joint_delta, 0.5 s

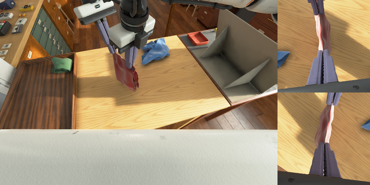R joints 101 13 -90 95 -85 84 38, 445 35 198, 14 13 -98, 70 -71 1, 3. L joints 103 21 -103 58 -56 93 -100, 532 115 197, -25 -24 -94, -70 72 0, 3. Torso joints 354. Base. Head 0 60. Camera 137 0 506, 50 0 -87, 0 -100 0

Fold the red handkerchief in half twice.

R466493514374514498189497 L512580489588496422684497 B500500500
